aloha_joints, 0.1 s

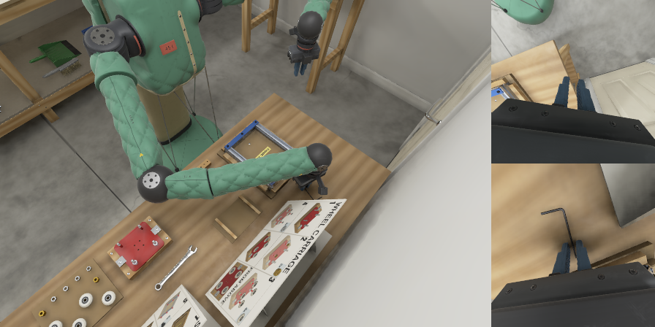R joints 78 26 -76 83 77 -96 72, 886 -57 12, 0 0 -100, -29 -96 0, 13. L joints 96 64 -86 130 -82 95 -146, 583 270 152, 0 0 -100, 54 84 0, 16. Torso joints 590. Base. Camera 1018 -549 974, -32 37 -87, 74 67 2
[1.679, 1.110, -1.500, 2.268, -1.435, 1.662, -2.550, 0.14, 1.354, 0.452, -1.335, 1.451, 1.349, -1.680, 1.255, 0.12, 0.590, 0.000, 0.000, 0.000]

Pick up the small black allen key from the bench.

[1.679, 1.110, -1.500, 2.268, -1.435, 1.662, -2.550, 0.14, 1.353, 0.452, -1.335, 1.451, 1.349, -1.679, 1.256, 0.00, 0.590, 0.000, 0.000, 0.000]
